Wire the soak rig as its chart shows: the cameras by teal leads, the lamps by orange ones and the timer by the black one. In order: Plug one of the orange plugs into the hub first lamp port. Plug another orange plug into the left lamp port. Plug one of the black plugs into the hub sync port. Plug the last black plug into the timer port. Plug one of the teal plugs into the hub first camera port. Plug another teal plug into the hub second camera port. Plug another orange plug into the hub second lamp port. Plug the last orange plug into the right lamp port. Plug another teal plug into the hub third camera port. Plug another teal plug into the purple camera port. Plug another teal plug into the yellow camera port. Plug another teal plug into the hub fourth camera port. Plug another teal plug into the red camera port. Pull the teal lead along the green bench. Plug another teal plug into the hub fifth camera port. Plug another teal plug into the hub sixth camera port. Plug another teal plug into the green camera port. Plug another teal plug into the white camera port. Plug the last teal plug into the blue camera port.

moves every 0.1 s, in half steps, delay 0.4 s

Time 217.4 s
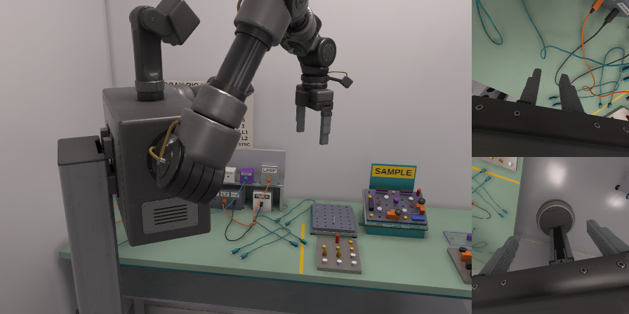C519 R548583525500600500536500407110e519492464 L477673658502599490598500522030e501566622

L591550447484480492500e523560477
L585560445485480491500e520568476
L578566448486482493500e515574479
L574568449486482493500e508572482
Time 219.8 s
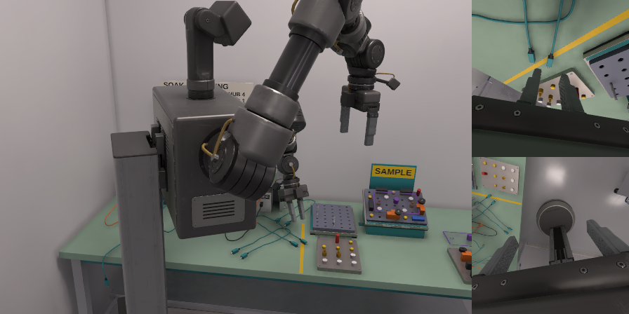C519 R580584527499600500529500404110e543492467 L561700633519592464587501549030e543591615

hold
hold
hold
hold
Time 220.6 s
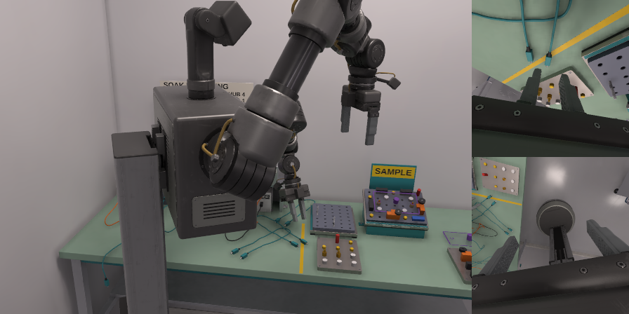C519 R578584527499600500529500404110e543492468 L560700632519591464587501549030e543592615

L518558471500498500500e501554471
L514554470e499554472
L508544473e498546475
L505536481e495540483
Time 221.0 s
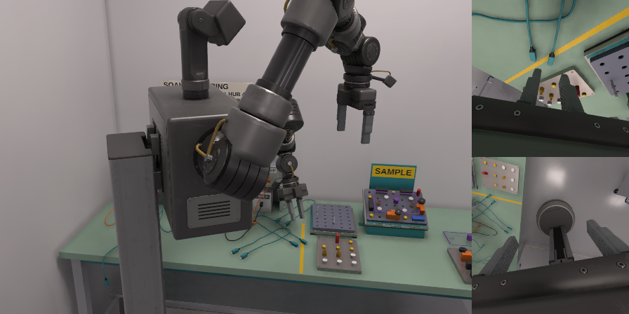C519 R575583526500600500529500404110e543492467 L559701631520591465587500549030e543596613

L505530487e494532490
L503528492e492530492
L505526496e491528495
L505522496e491526495
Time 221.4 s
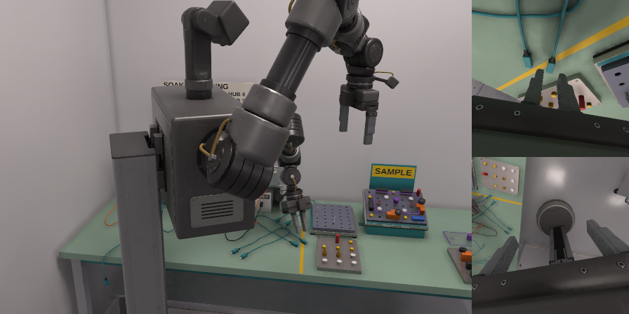C519 R576583526500600500529500404110e543492468 L562711625520591465587500550023e542605608

L500514496
hold
hold
L500500500500498500477
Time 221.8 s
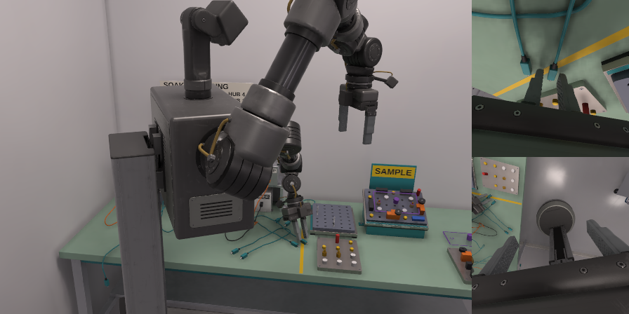C519 R576583526500600500529500404110e543492468 L563717624520591465587500550023e540611607

hold
hold
hold
hold
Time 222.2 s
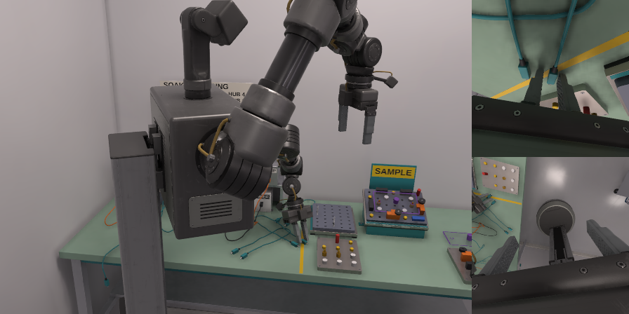C519 R576583526500600500529500404110e543492468 L563718623521591465587500550023e540611607

hold
hold
hold
L500472500500510500500
L497442499500520500500
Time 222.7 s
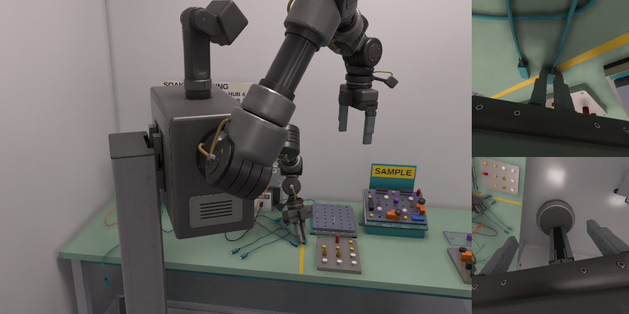C519 R576583526500600500529500404110e543492468 L563718624521591465586500550012e540611607

L491422493500528500500
L480422484498532501500e528446479
L470432474498538501500e527444482
L458444468498542501500e525442481
L452452464499544503500e524444475
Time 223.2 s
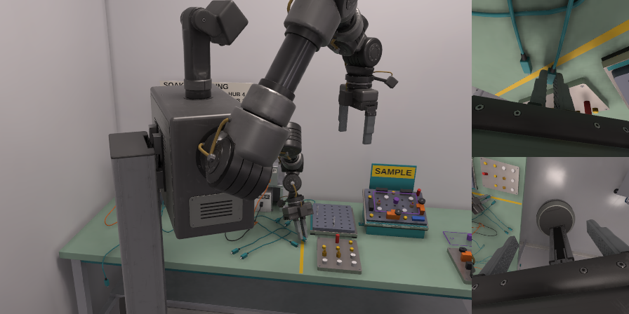C519 R576583526500600500529500404110e543492468 L563711624518591464590499543012e544605605

L450454463501542502500e524444475
L450454463500542500500e522442474
L450456463498542501500e517444473
L450458463499544503500e517450467
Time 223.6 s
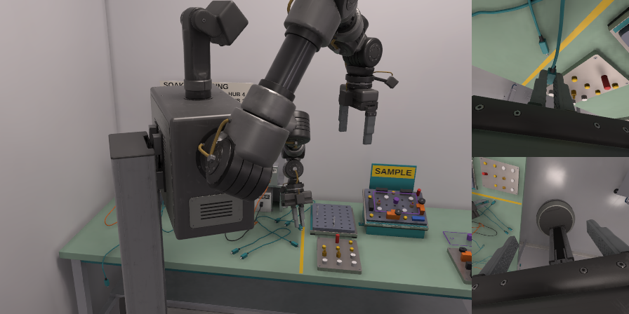C519 R576583526500600500529500404110e543492468 L556698618508591460598499518012e549594600

L447460468499544503500e515454468
L444464474501542502500e515470463
L441468479501542502500e513482460
L440472482500544500500e511486459
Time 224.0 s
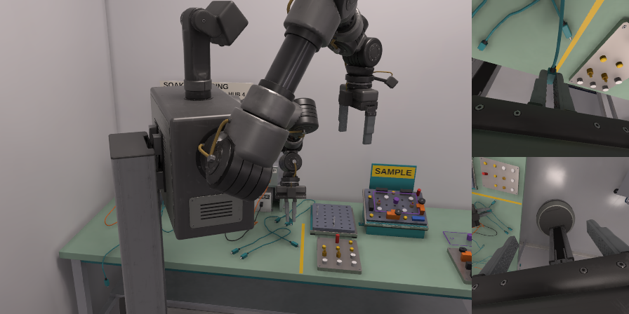C519 R576583526500600500529500404110e543492468 L546689611497591460599499490012e553583595

L440474486498542501500e506478474
L438476491499542503500e506482474
L435480495501542502500e508496466
L434482497501542502500e507504465
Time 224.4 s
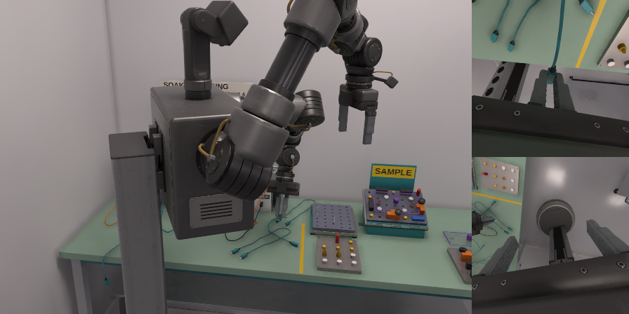C519 R576583526500600500529500404110e543492468 L535682607485592463592500461012e555578587

L433484500500542500500
L432488504500542500500
L429492506500542500500
L428492510501542502500
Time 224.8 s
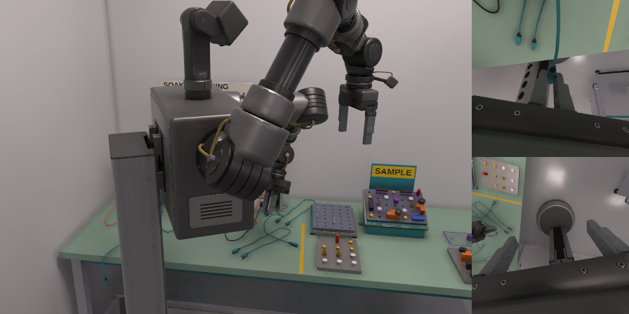C519 R576583526500600500529500404110e543493467 L523678605475592469577500436012e556577581

L429492512501542502500
L428494515501542502500
L429496517500542500500
L430498520500542500500
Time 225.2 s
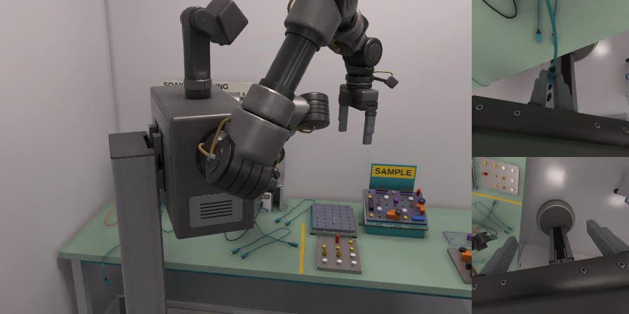C519 R576583526500600500529500404110e543492468 L509675606467592477555499417012e557580576

L434500523500542500500
L436500529501542502500
L439500530500540500500
L443500535500542500500e491526534
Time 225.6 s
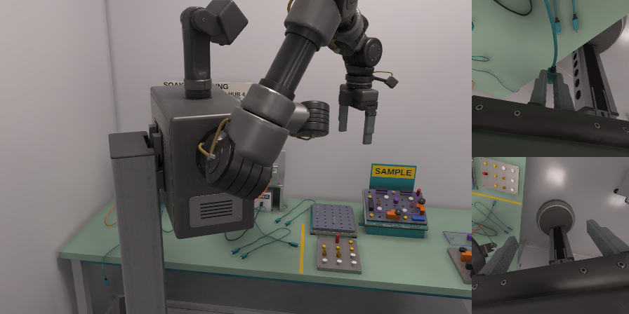C519 R576583526500600500529500404110e543492468 L495674609462592488529500404012e556586575

L446502536500542500500
L447502539501542502500
L451502542500542500500
L455502547500542500500
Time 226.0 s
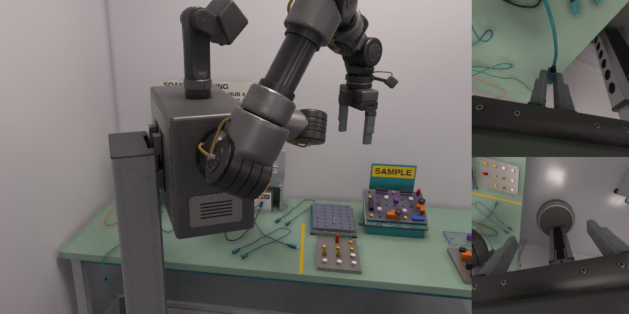C519 R576583526500600500529500404110e543492468 L482674615460592499501500400012e555592579

L456504551500542500500
L460506554502542499500
L462506555502540499500
L466506558500542500500
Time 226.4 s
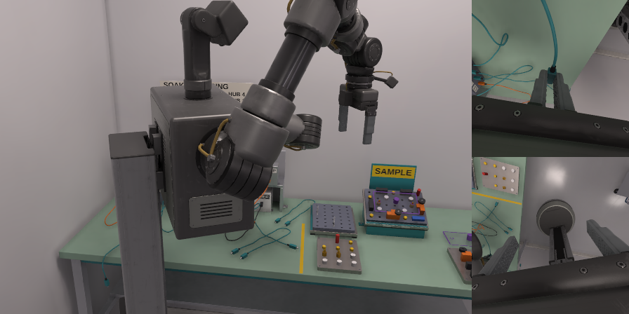C519 R576583526500600500529500404110e543492467 L472675623461591511472500404012e552598589

L466506560500542500500
L470508563500542500500
L473508565500540500500
L475508569500542500500
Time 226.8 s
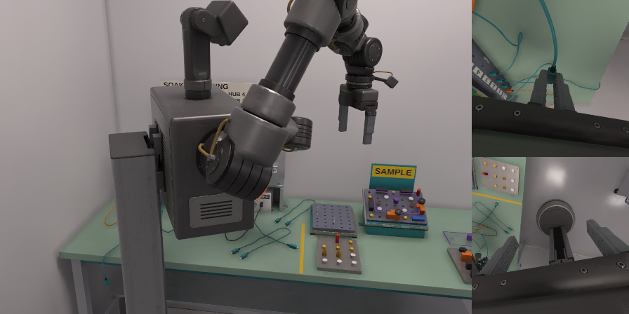C519 R576583526500600500529500404110e543492467 L464676634466591522446500416012e546603603

L475508569502542499500
L475508571502542499500
L477508570500542500500e438488574
L477508570500542500500e432486572
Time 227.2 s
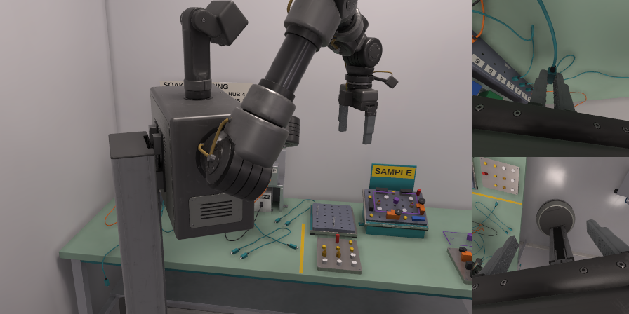C519 R576583526500600500529500404110e543492467 L459678647473591530424499435012e537604618

L477508568500542500500
L477510568500540500500
L479516569501540497500
L485534573502542499500
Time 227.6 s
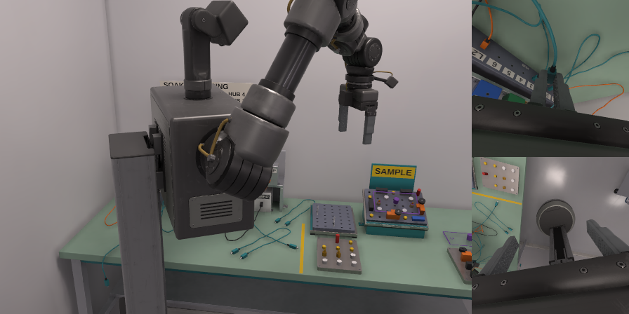C519 R576583526500600500529500404110e543492467 L454680661483591537408500460012e525602633

L491554573502540499500e443548515
L500568563500534500500
L504572550500526500500e469564487
L507562536500516500500e480564478
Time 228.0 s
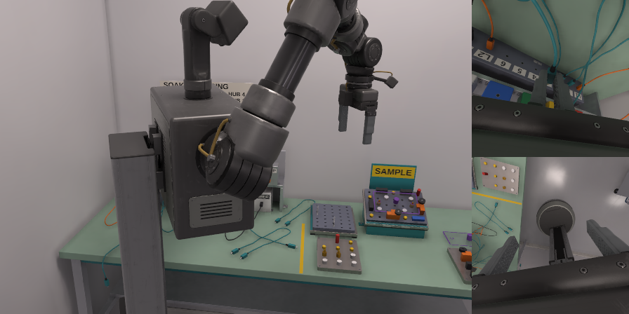C519 R576583526500600500529500404110e543492467 L450683676495591540401500487012e511604642

L506550524502510499500
L505542517502506499500
L504540516502506499500
L502540516500506500500
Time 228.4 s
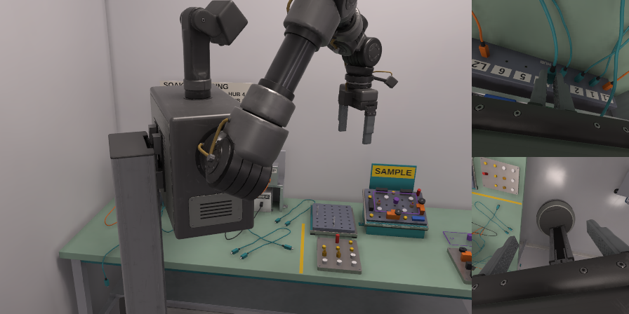C519 R576583526500600500529500404110e543492467 L449696688504592540400500509012e504616641

L502538514
L502524510501502502500
hold
hold
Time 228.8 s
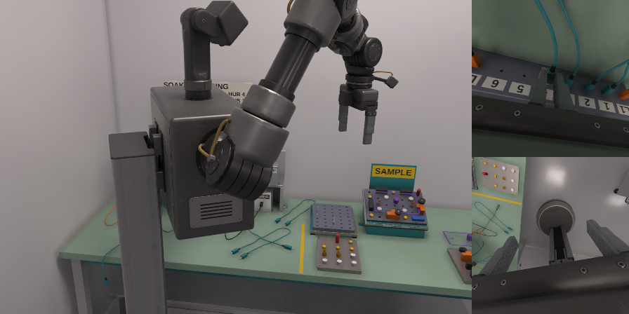C519 R576583526500600500529500404110e543492467 L450705692506591540401501514012e501621639

hold
hold
L500498504
L499498509
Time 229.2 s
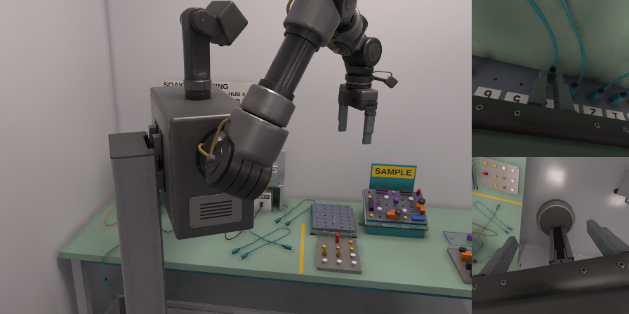C519 R576583526500600500529500404110e543492467 L451709694506591540401500516012e500623639

L500498511502500499500
L502498510
L502498510
L503498512
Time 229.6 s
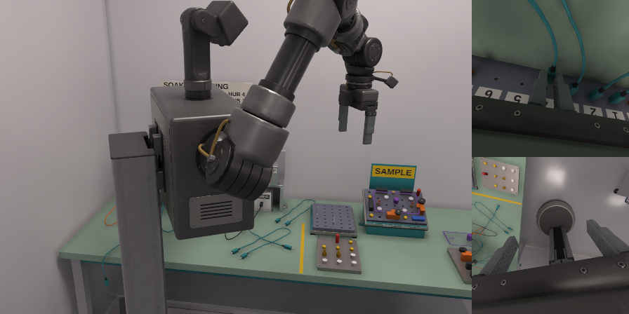C519 R576583526500600500529500404110e543492467 L451709694506591540401500516012e500622639

L502500514
L502500514
L502498514
L501500517e495490509
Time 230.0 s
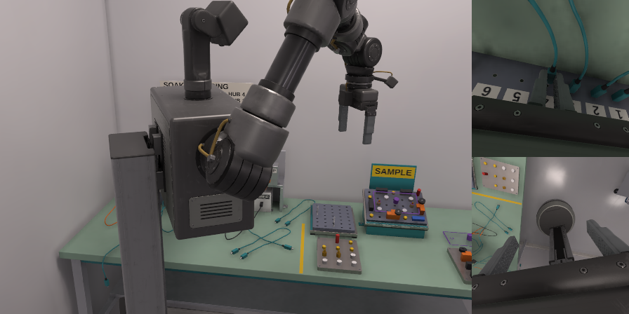C519 R576583526500600500529500404110e543492467 L451708696507591541401500516012e499622640

L502500521
L502500521
L502500521
hold
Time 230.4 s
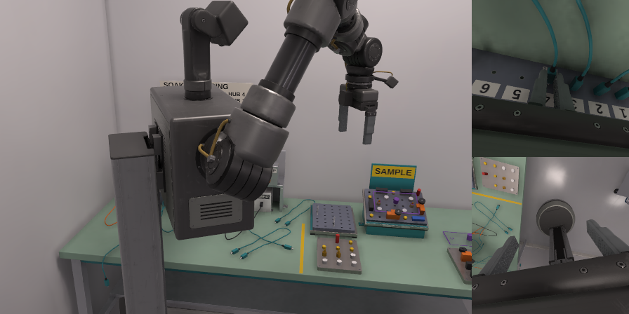C519 R576583526500600500529500404110e543492467 L452708698506591540401500515012e498621641

hold
L500500511
L499500503
L497500493
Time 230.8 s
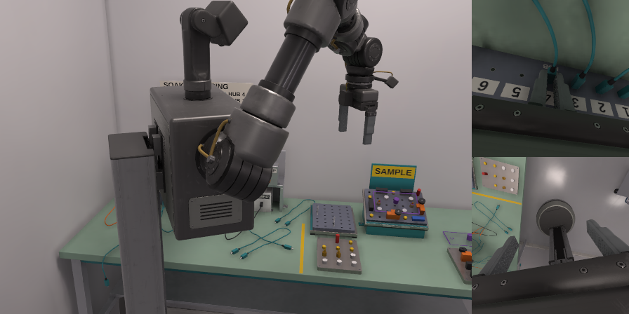C519 R576583526500600500529500404110e543492467 L452708699506592540401500515012e498620642

L498498490
hold
L498498490498500501500
hold
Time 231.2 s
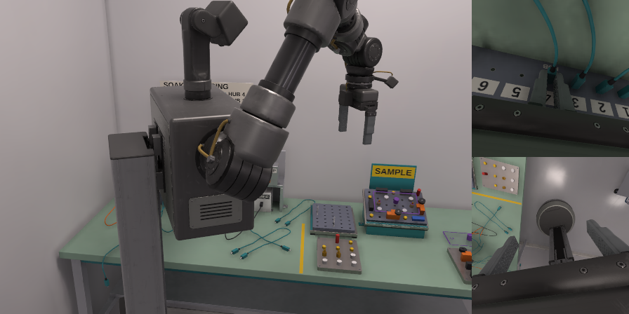C519 R576583526500600500529500404110e543492467 L452708699507591541401500516012e498621641

L499498492
L499498492498500501513
hold
hold
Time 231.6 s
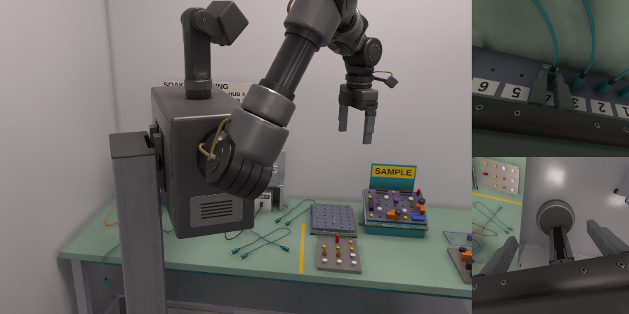C519 R576583526500600500529500404110e543492467 L452709699507591542401500516012e499621641

hold
hold
hold
L500490496
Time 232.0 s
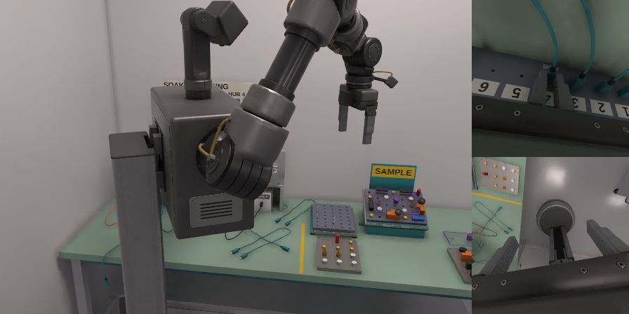C519 R576583526500600500529500404110e543492467 L451709699507591541401500516023e499621640

L497472482
L498454470497498499505
L504446464496496500500e522478502
L517444458492492501500e535468501
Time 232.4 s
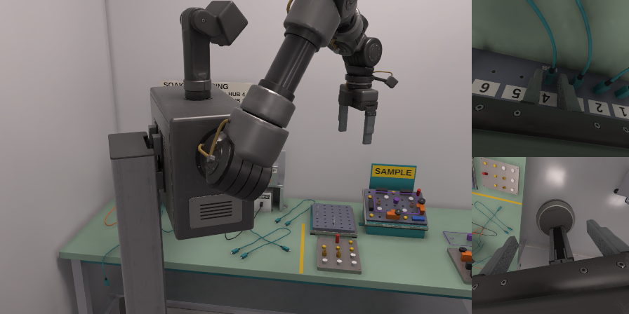C519 R576583526500600500529500404110e543492467 L451708698506591541401500516025e499621640

L536440446486486502500
L551434435478480500500e564434497
L559426430474478500500e568394506
L564428425473476498500e565364510
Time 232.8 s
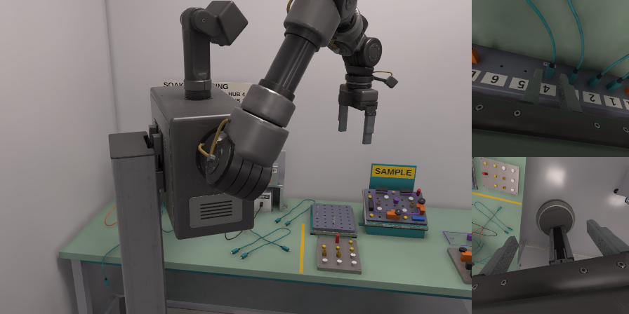C519 R576583526500600500529500404110e543492468 L452699692506592539401500514030e504617640

L570432423471474499500e561370496
L575442421469472498500e561394479
L581452423468472496500e554402473
L587464427467472494500e541416474
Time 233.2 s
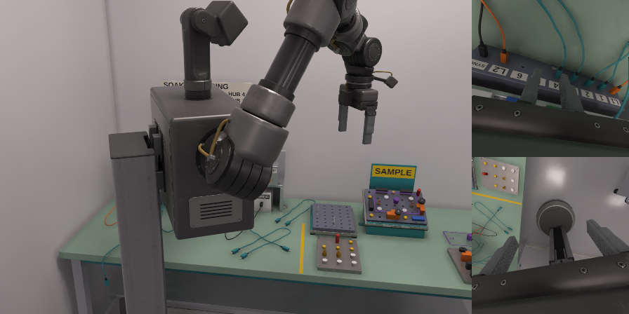C519 R576583526500600500529500404110e543492468 L461686680500596527400500501030e517599640

L589476432469470493500e536434472
L590488436469470493500
L590496436470470491500
L590506436471472488500
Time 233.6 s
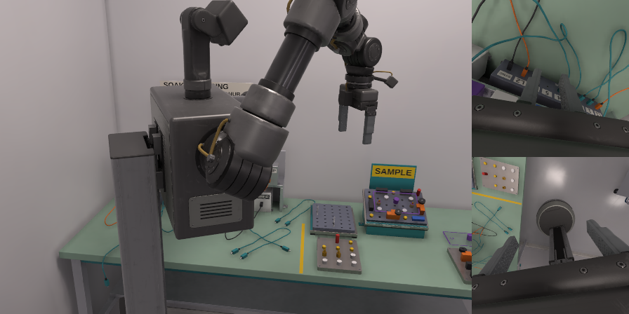C519 R576583526500600500529500404110e543492468 L476675664499600508402501482030e528579636

L589518439470472486500
L589532439472472486500
L587544440474472485500
L583558439475472482500
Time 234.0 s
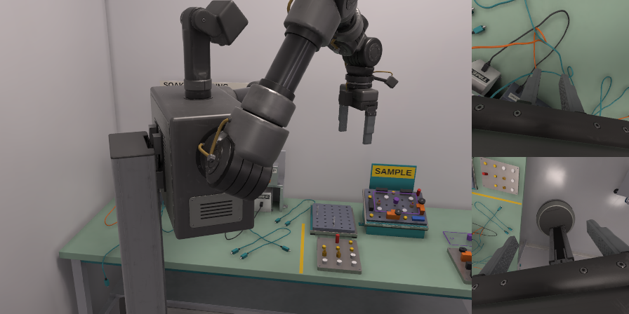C519 R576583526500600500529500404110e543492468 L494673652505599488407500462030e533572630

L577570440477472481500
L569578443480474482500
L566582444480476482500e480566510
L557576450482478484500
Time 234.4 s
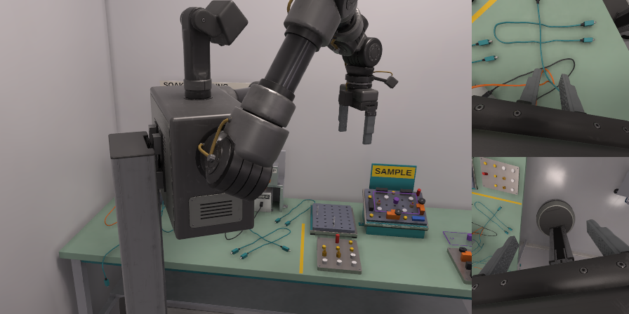C519 R576583526500600500529500404110e543492467 L512680639519594472416500445030e534576630

L548564460488480486500
L532544473494486490500e494554490
L516522487
L502506495
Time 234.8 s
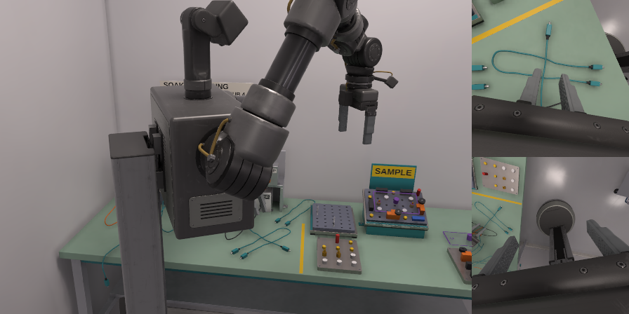C519 R576583526500600500529500404110e543492467 L526695627535586462427499431030e530590632

hold
hold
L514512488509502511493e541496457
L529526475518502523500e580500401
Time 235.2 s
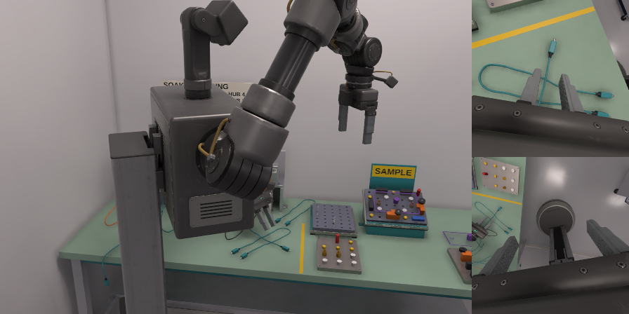C519 R576583526500600500529500404110e543492468 L531703623542582462433500426030e529597630

L542532465526502530500e601506354
L541534463530502531500e591514334
L539532464529504527500e569518339
L533532471523502523500e546522355
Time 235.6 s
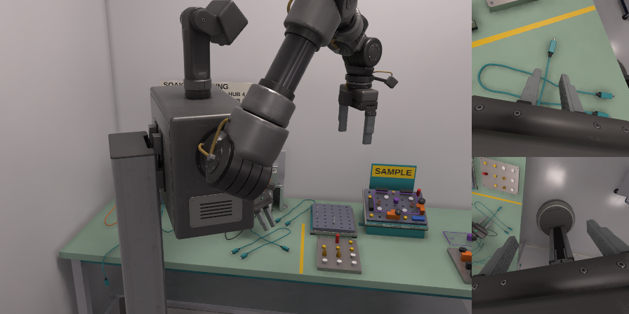C519 R576583526500600500529500404110e543492468 L533705621539585464433500426030e536597622

L523530482515502515500e522526398
L514530488509500507500e507524439
L510528492503500503500
L511526491
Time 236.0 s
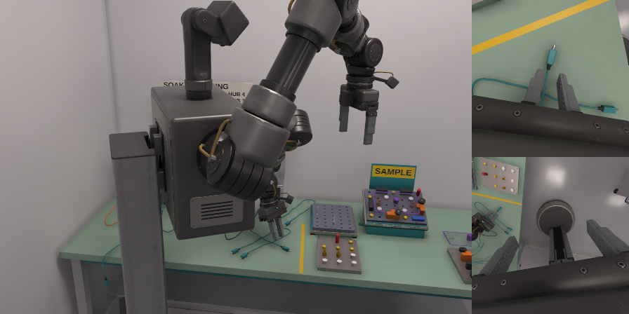C519 R577583525500600500529500404110e543492467 L541711614521596480431500427023e550600592

L508518494
hold
hold
L497498499502500499477
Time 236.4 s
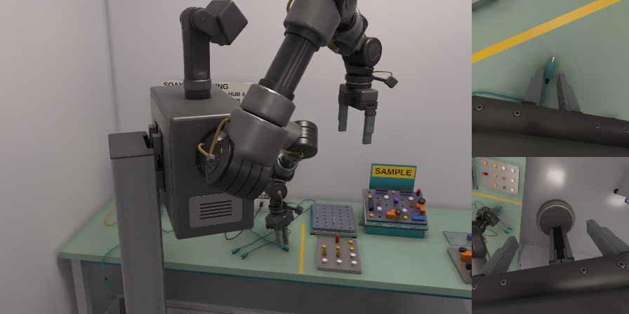C519 R576583526500600500529500404110e543492468 L544717612515598485431500427023e551604584

L498500501
hold
hold
L500500500
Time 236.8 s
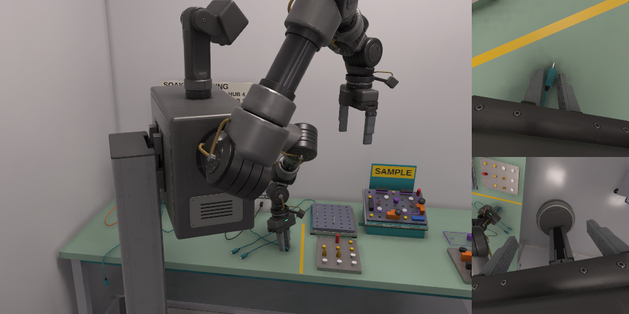C519 R576583526500600500529500404110e543492468 L544719611515598485431500427023e551605583

hold
hold
L500470500500492500500
L498440501500482500500
L490420502499476503500
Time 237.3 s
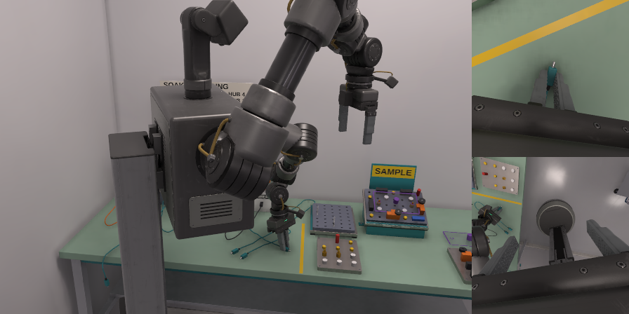C519 R576583526500600500529500404110e543492468 L544719611515598486431500427012e551605583

L476418504500474504500
L452416509500472511500
L429416517500472515500e507440521
L415416520498470516500e503436538
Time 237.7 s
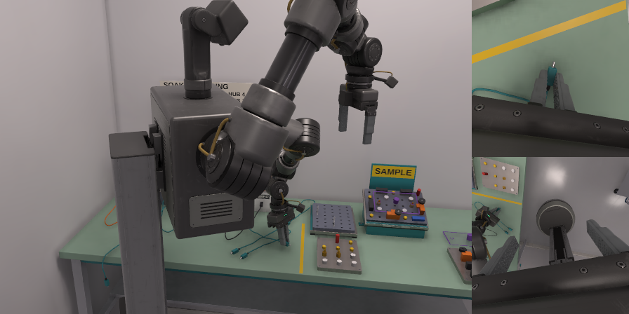C519 R576583526500600500529500404110e543492468 L543709611516598488439500421012e553597582

L413418519496470517500
L412418522496470517500
L411420520496470517500
L407420522496468517500
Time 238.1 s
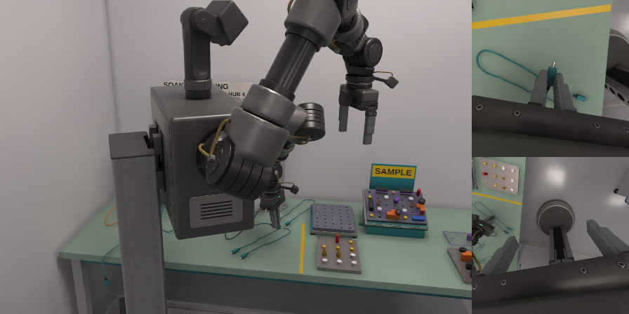C519 R576583526500600500529500404110e543492468 L531692614511599491456496410012e555585585

L405424522495468515500
L400430525495468515500
L396436526495468513500
L395446529495466513500
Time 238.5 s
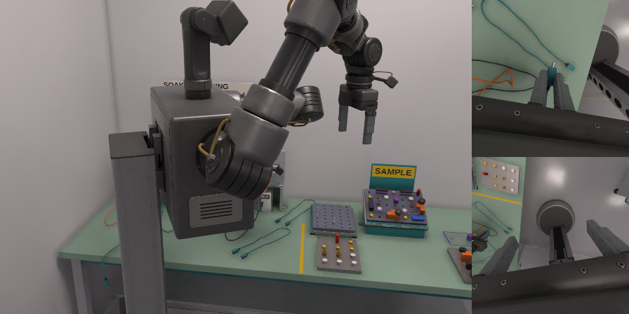C519 R576583526500600500529500404110e543492468 L514676618502600490477491403012e553574595

L391452530494466511500e437464602
L389460531496466510500
L387466530495464509500
L386474533497464508500
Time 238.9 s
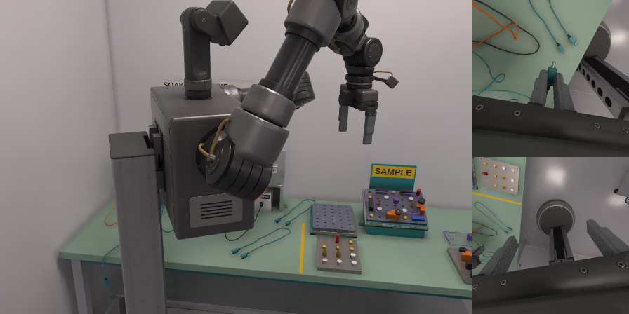C519 R576583526500600500529500404110e543492467 L494663624496599487500487401012e546565612

L385482535499464507500
L387488534499466507500
L387492534498466505500
L385494535500466504500
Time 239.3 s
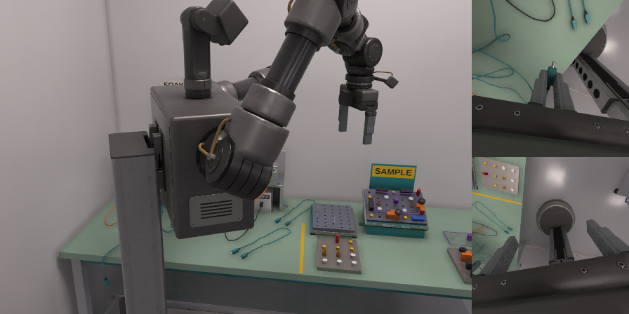C519 R576583526500600500529500404110e543492467 L472656630494598483525485404012e529561633

L385496535500464504500
L385496535500464504500
L387496536500464504500
L389500540502464504500
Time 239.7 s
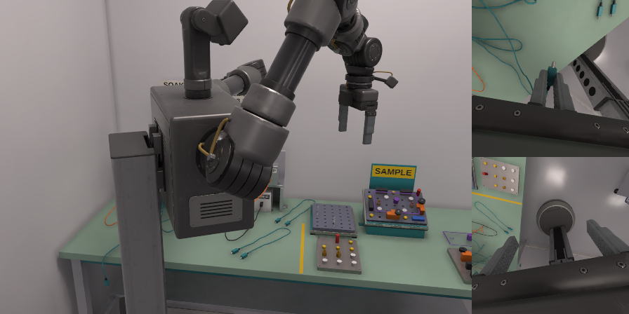C519 R576583526500600500529500404110e543492467 L449654638495598480548485414012e508562649

L391504546502464504500
L397510554505462502500e374488516
L404518562509460501500e380490509
L423530571513460499500e388504501
